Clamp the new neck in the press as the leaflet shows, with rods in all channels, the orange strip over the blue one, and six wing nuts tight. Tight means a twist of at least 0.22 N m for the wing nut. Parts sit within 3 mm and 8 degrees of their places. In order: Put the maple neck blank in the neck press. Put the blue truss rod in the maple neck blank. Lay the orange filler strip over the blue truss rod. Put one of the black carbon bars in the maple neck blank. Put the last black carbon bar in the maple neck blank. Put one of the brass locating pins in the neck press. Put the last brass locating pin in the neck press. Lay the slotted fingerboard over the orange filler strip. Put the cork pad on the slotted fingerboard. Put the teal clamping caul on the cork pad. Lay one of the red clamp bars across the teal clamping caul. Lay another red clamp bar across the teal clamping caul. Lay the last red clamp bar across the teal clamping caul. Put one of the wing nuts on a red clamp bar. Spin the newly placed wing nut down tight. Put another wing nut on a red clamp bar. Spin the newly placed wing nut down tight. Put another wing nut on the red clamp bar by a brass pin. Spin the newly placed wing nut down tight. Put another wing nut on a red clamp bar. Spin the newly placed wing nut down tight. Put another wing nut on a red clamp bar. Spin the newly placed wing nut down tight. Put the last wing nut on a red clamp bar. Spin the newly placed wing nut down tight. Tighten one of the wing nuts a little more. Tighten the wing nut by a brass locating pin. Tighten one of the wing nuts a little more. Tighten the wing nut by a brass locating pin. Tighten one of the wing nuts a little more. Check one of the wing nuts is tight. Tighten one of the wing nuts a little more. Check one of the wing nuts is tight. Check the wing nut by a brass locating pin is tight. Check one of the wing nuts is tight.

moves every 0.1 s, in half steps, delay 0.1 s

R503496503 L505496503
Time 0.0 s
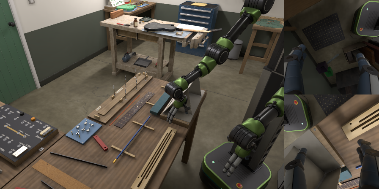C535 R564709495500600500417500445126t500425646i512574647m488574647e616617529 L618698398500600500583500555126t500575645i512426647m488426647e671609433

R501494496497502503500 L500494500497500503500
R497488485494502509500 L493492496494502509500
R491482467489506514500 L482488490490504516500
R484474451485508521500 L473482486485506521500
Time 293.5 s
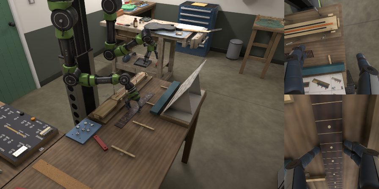C535 R494726532500600501413500550060t500461645i512538647m488538647e392667542 L526679634500600500569500573126t500575645i512426647m488426647e443667641

R498502500t500505500i500495500m500495500
Rt500505500i500495500m500495500
Rt500502500i500499500m500498500
Rt500505499i500496499m500496499
R498500502
Rt500506499i500495499m500495499
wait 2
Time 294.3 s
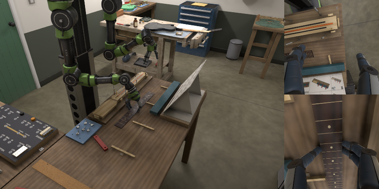C535 R494726532500600501413499550052t500465645i512534646m488534646e392667542 L526679634500600500569500573126t500575645i512426647m488426647e443667641

R496502499
hold
hold
hold
hold
hold
R498502502
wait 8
R496498499
R496496499
R498494500
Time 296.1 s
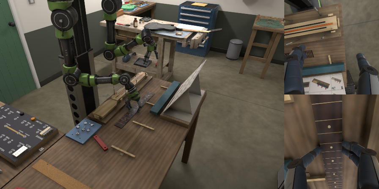C535 R494726533500600501413500550051t500465645i512534646m488534646e392667542 L526679634500600500569500573126t500575645i512426647m488426647e443667641

R498494502
R498492502t500505500i500496500m500496500
R498492502t500506499i500496500m500495500
R498492500t500506499i500495500m500495500
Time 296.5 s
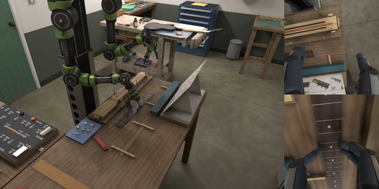C535 R493725533500600501413499550043t500470645i512530646m488530646e392667542 L526679634500600500569500573126t500575645i512426647m488426647e443667641

Rt500507499i500494500m500494500
R498500502t500507499i500494499m500494499
R498502502t500507499i500493499m500493499
Rt500507499i500493499m500493499
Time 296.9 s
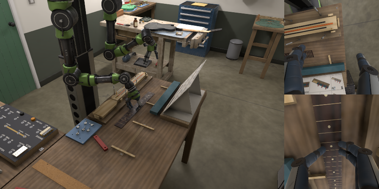C535 R493724532500600501413499550029t500477644i512524646m488524646e392667542 L526678634500600500569500573126t500575645i512426647m488426647e443667641

Rt500507498i500493499m500493499
Rt500507498i500493499m500493499
Rt500499503i500499502m500499502
Ri500500502m500499502
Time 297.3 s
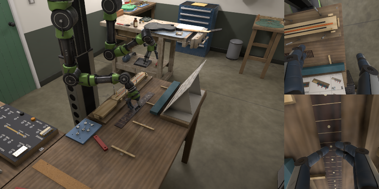C535 R493724533500600501413499550014t500486642i512516644m488516645e392667542 L526679634500600500569500573126t500575645i512426647m488426647e443667641

Rt500498503i500500502m500499502
Rt500502501i500497501m500496501
Rt500504500i500496500m500495500
Rt500504500i500495500m500495500
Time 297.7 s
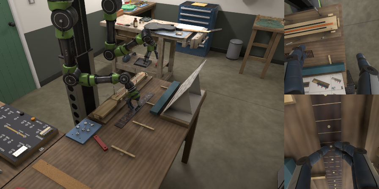C535 R493724533500600501413499550014t500484645i512516647m488514647e392667542 L526678634500600500569500573126t500575645i512426647m488426647e443667641

R498498500t500505500i500495500m500494500
R498492500t500504500i500495500m500495500
R498484502t500504500i500495500m500494500
R498478502t500505500i500495500
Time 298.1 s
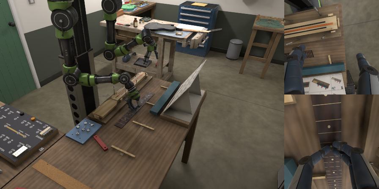C535 R493724533500600501413499550003t500489645i512510647m488509647e392667542 L526679634500600500569500573126t500575645i512426647m488426647e443667641

R498476502i500495500
R498482502t500505498i500496498m500495498
Rt500511495i500491496m500490496
Rt500516491i500487493m500486493
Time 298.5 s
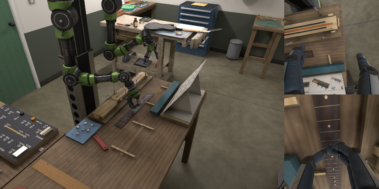C535 R493721533500600501413499550000t500494645i512505647m488504647e392667542 L526678634500600500569500573126t500575645i512426647m488426647e443667641

R498496500i500488495
Rt500513493m500489494
hold
Rt500508496i500494497m500493497
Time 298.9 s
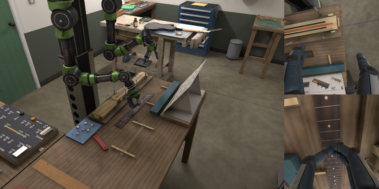C535 R493720533500600501413499550000t500497643i512502645m488502646e392667542 L526679634500600500569500573126t500575645i512426647m488426647e443667641

Rt500490505i500513505m500512505
Rt500465510i500542508m500542508
Rt500443506i500564503m500564503
Rt500440499i500554499m500555499
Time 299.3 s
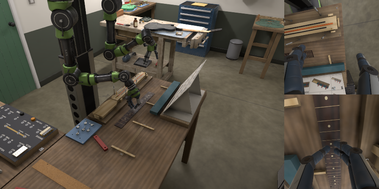C535 R493720533500600501413499550027t500479651i512523652m488522653e392667542 L526679634500600500569500573126t500575645i512426647m488426647e443667641

hold
Rt500477494i500519495m500520494
Rt500490496m500511496
hold
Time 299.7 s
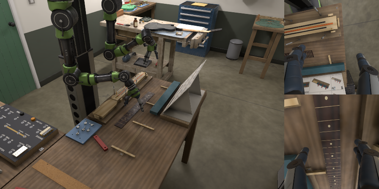C535 R493720533500600501413499550124t500428647i512569649m488569649e392667542 L526679634500600500569500573126t500575645i512426647m488426647e443667641

R498500502t500506499i500494499m500494499
R495500503498500498500t500511500i500489499m500489500
R495500503497500495500t500512500m500489500
R493500505495500493500t500511500i500491499m500490499
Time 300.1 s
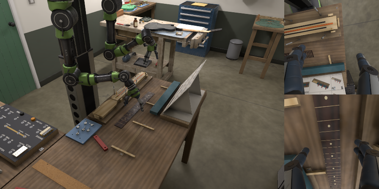C535 R493720533500600500413500550113t500434646i512564647m488564647e392667542 L526679634500600500569500573126t500575645i512426647m488426647e443667641

R493500505494500490500t500511499i500490499m500490499
R490502506492500488500t500511500i500489500m500490500
R490502506492500488500t500511500i500488500m500489500
R490502506492500488500t500512497i500487497m500488497
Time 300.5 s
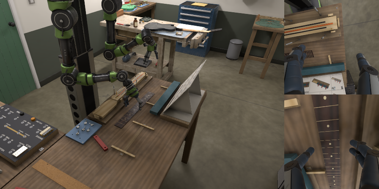C535 R492720533506600497414507550089t500447646i512553646m488553647e388667542 L526679634500600500569500573126t500575645i512426647m488426647e443667641

R491504504492500488500t500512494i500488494m500489495
R489506504492500488500t500512488i500487488m500488488
R491508504492500488500t500512486i500488486m500487486
R488510506494500488500t500511489i500489490m500489489
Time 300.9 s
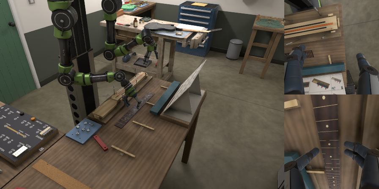C535 R491721534512599492414515550058t500462638i512536638m488537639e384666541 L526679634500600500569500573126t500575645i512426647m488426647e443667641

R491510504496500491500t500511494i500490495m500490494
R491508504497500493500t500510498i500490498m500490498
Rt500505500i500494500m500495500
R496502501498500498500t500505500i500495500m500495500
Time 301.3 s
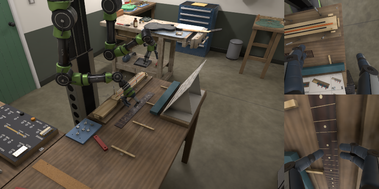C535 R490723535517598490415520549033t500474629i512524631m488525631e380666540 L526678634500600500569500573126t500575645i512426647m488426647e443667641

Rt500502500i500499500m500499500
Rt500506497i500496498m500496498
Rt500502499i500498499m500498499
Rt500505497i500495498m500496498
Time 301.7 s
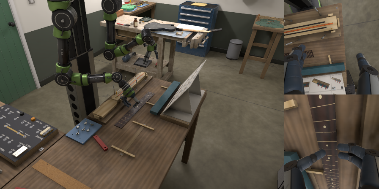C535 R490723535518598490415521549025t500479628i512521630m488521630e379666540 L526679634500600500569500573126t500575645i512426647m488426647e443667641

Rt500494505i500500501m500499501
hold
Rt500493505
Rt500493504
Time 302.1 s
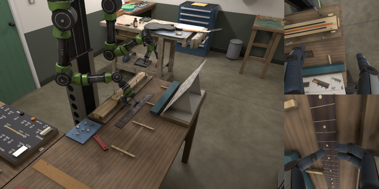C535 R490723535518598490415521549027t500475632i512519630m488520630e379666540 L526678634500600500569500573126t500575645i512426647m488426647e443667641

Rt500494504
Rt500494504
Rt500495504
Rt500494504
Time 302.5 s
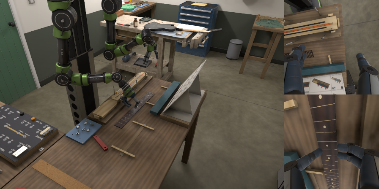C535 R490723535518598490415521549034t500468636i512520631m488520631e379666540 L526679634500600500569500573126t500575645i512426647m488426647e443667641

Rt500494503
Rt500494503
Rt500493503
Rt500494503
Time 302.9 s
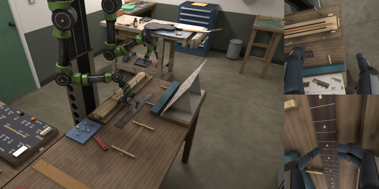C535 R490723535518598490415521549041t500461640i512520631m488520631e379666540 L526679634500600500569500573126t500575645i512426647m488426647e443667641

Rt500494502
Rt500493502
Rt500493502
Rt500493502
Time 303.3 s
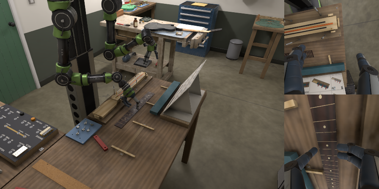C535 R490723535518598490415521549049t500453643i512520631m488520631e379666540 L526678634500600500569500573126t500575645i512426647m488426647e443667641

Rt500493501
Rt500493501
Rt500493501
hold
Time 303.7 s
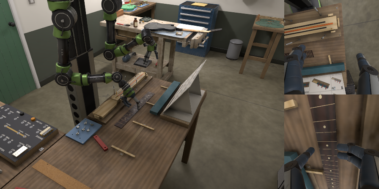C535 R490723535518598490415521549058t500445645i512520631m488520631e379666540 L526678634500600500569500573126t500575645i512426647m488426647e443667641

Rt500498500
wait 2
R498506500
R498512500
R500516500
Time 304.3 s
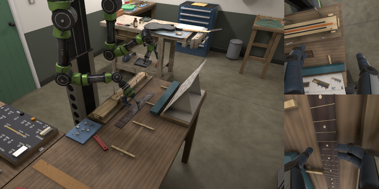C535 R490723535518598490415521549061t500442645i512520631m488520631e379666540 L526678634500600500569500573126t500575645i512426647m488426647e443667641

R500516500
R500516500
R500516502
R498512502
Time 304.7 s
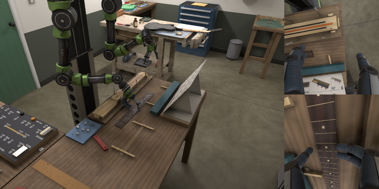C535 R490726535518598490415521549061t500442645i512520631m488520631e380666540 L526678634500600500569500573126t500575645i512426647m488426647e443667641

R498508502
hold
hold
hold
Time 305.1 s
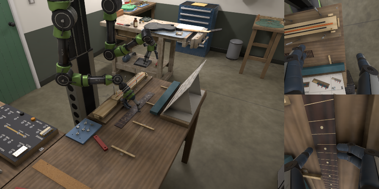C535 R490728535518598490415521549061t500442645i512520631m488520631e380666540 L526679634500600500569500573126t500575645i512426647m488426647e443667641

R498502500
R498504500
R498508500
R500508502
R500508502
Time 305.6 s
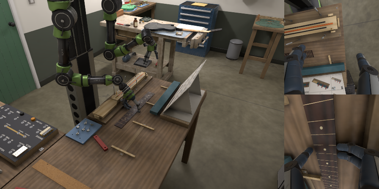C535 R490729535518598490415521549061t500442645i512520631m488520631e380666540 L526678634500600500569500573126t500575645i512426647m488426647e443667641

hold
hold
Rm500501501
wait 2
Rt500518501
hold
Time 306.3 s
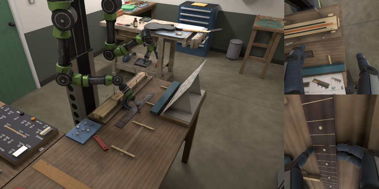C535 R490729535518598490415521549061t500441645i512519630m488519630e380666540 L526678634500600500569500573126t500575645i512426647m488426647e443667641

Rt500515501
Rt500511500
hold
hold
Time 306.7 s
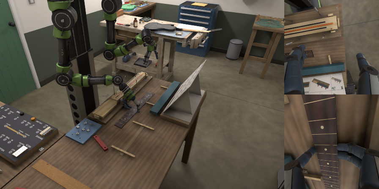C535 R491729535519598489416522549053t500450646i512520630m488520631e380666540 L526679634500600500569500573126t500575645i512426647m488426647e443667641

Rt500508501i500499500
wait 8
R496504501
hold
R496502501
hold
R494502501
hold
hold
R496502499
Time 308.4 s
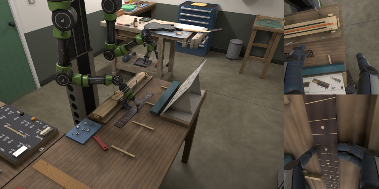C535 R490729535519598489416522549053t500451646i512521631m488521631e380666540 L526678634500600500569500573126t500575645i512426647m488426647e443667641

hold
hold
Rt500505499
Rt500517499
hold
hold
Ri500496499m500497499
Rt500514500
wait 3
R496502501
hold
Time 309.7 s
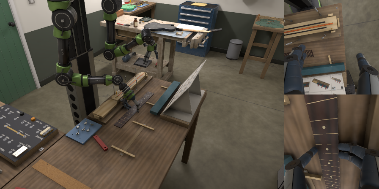C535 R490728535519598489416521549051t500454647i512523632m488523631e380666540 L526679634500600500569500573126t500575645i512426647m488426647e443667641

R496500501
R496498501
R496496501
hold
R498494502
R498492500
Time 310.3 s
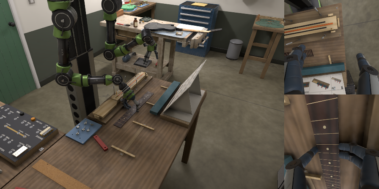C535 R490728535518598490415521549051t500456647i512524632m488524632e380666540 L526678634500600500569500573126t500575645i512426647m488426647e443667641

R498492500
R498492500
Rt500506500
Rt500507499
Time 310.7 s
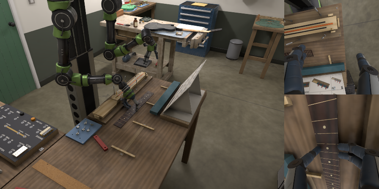C535 R490727535518598489416521549040t500464647i512521631m488521631e380666540 L526678634500600500569500573126t500575645i512426647m488426647e443667641

Rt500506499
hold
hold
hold
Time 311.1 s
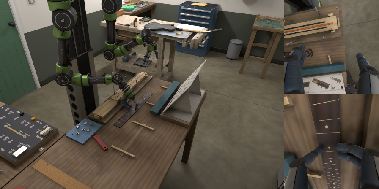C535 R490726535518598490415521549033t500469646i512518630m488519630e380666540 L526679634500600500569500573126t500575645i512426647m488426647e443667641

hold
hold
R498496500
R498490500
R500484500
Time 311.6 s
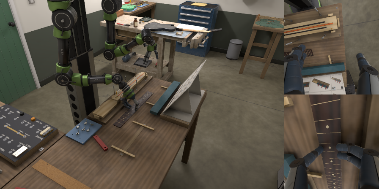C535 R490726535518598490415521549032t500470646i512518630m488519630e380666540 L526679634500600500569500573126t500575645i512426647m488426647e443667641

R500480500
R500478500503500505500
R500478498504500509500
R502478498507500514500
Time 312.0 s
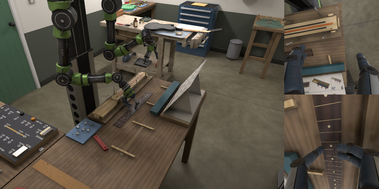C535 R490723534517598490415519549031t500471646i512518630m488519630e380666540 L526678634500600500569500573126t500575645i512426647m488426647e443667641

R504480499511500517500
R504482499512500519500
R506484499510500519500
R504488499509500516500
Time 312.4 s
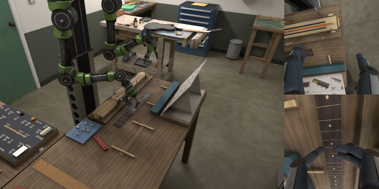C535 R491720534507600496414508550031t500471646i512518630m488519630e385667541 L526678634500600500569500573126t500575645i512426647m488426647e443667641

R504490499508500512500
hold
R500494500
hold
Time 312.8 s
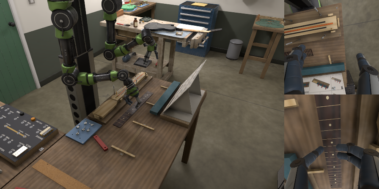C535 R492719534501600500414501550031t500471646i512518630m488519630e390667542 L526679634500600500569500573126t500575645i512426647m488426647e443667641

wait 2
Rt500501500
Rt500510502i500495503m500495503
Rt500531502i500496516m500495516
Rt500551495i500493523m500492523
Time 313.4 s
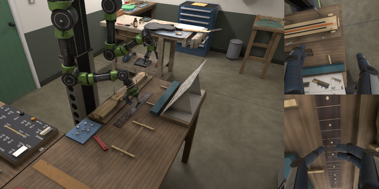C535 R492718534500600500414500550028t500473646i512518631m488519631e390667542 L526679634500600500569500573126t500575645i512426647m488426647e443667641

Rt500560482i500497521m500497521
Ri500492510m500492509
Ri500493502m500493502
Rt500517489i500492499m500492500
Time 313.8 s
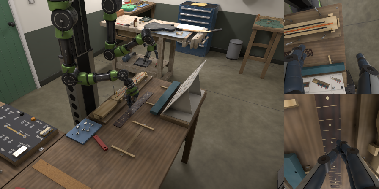C535 R492719534500600500414500550000t500521644i512522657m488522657e390667542 L526679634500600500569500573126t500575645i512426647m488426647e443667641

Rt500515490i500493499
Rm500492499
Rm500492499
Rt500513491
Rm500491499
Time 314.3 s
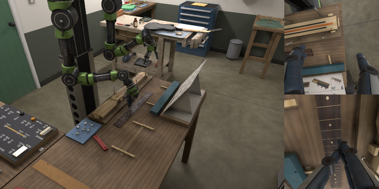C535 R492719534500600500414500550000t500522643i512524657m488525657e390667542 L526679634500600500569500573126t500575645i512426647m488426647e443667641

hold
Rt500501499
Rt500495503
Rt500495503
Rt500495502
Rt500495502
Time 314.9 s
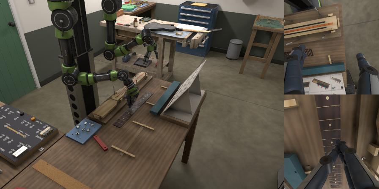C535 R492719534500600500414500550000t500516646i512520657m488520657e390667542 L526679634500600500569500573126t500575645i512426647m488426647e443667641

Rt500495502
Rt500494502
hold
Rt500494502
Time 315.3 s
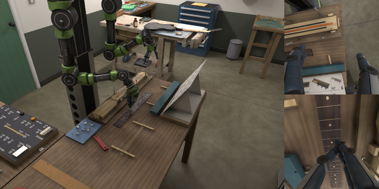C535 R492719534500600500414500550000t500514647i512518657m488518657e390667542 L526679634500600500569500573126t500575645i512426647m488426647e443667641

Rt500494501
Ri500498500
Rt500494501
Rt500494501
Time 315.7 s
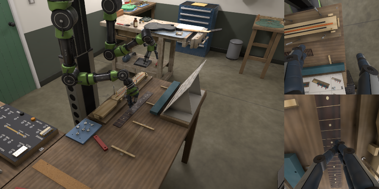C535 R492719534500600500414500550000t500511646i512516656m488516657e390667542 L526679634500600500569500573126t500575645i512426647m488426647e443667641

Rt500494501
Rt500494500
Rt500494500
Rt500494500
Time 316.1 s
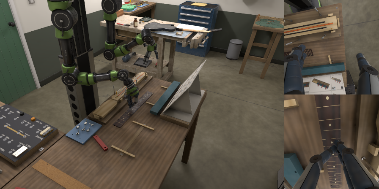C535 R492719534500600500414500550000t500505646i512515657m488516657e390667542 L526679634500600500569500573126t500575645i512426647m488426647e443667641

Rt500494500
Rt500494500
Rt500494499
Rt500493500
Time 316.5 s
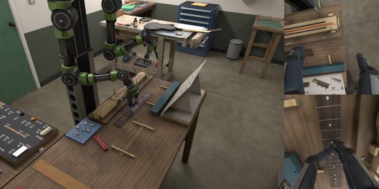C535 R492719534500600500414500550000t500498646i512515657m488516657e390667542 L526679634500600500569500573126t500575645i512426647m488426647e443667641

Rt500491501
Rt500489502
Rt500489502
Rt500488502
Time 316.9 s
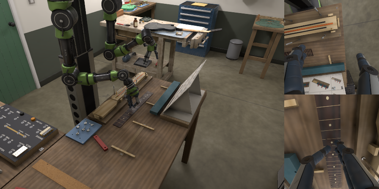C535 R492719534500600500414500550010t500488647i512515657m488516657e390667542 L526679634500600500569500573126t500575645i512426647m488426647e443667641

Rt500494498
Rt500493499
Rt500482502
Rt500482503
